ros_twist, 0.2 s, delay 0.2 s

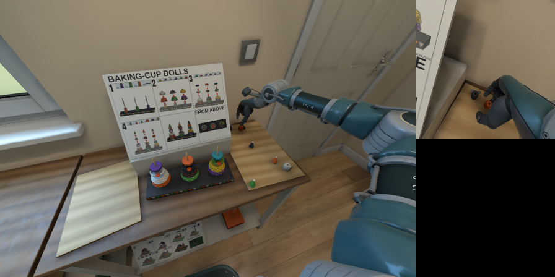R 645 -319 877, 0 26 -97, 100 -4 -1, 24, tips 15 19 124, 16 72 125, 6 43 73, -10 40 65, -21 39 59. Base. Head -14 43. Camera 133 -26 1282, 71 -18 -69, -25 -97 0

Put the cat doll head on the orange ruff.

twist: {linear: {x: 0.070, y: 0.033, z: -0.095}, angular: {x: 0.01, y: 0.01, z: 0.09}}
gripper: {position: 0.026}
thumb: {thumb_x: 0.000, thumb_y: 0.000, thumb_z: 0.000}
index: {index_x: 0.000, index_y: 0.000, index_z: 0.000}
middle: {middle_x: 0.000, middle_y: 0.000, middle_z: 0.000}
ring: {ring_x: 0.000, ring_y: 0.000, ring_z: 0.000}
little: {little_x: 0.000, little_y: 0.000, little_z: 0.000}
cmd_vel: {linear: {x: 0.000, y: 0.000}, angular: {z: 0.00}}
head: {pan: 0.00, tilt: 0.00}
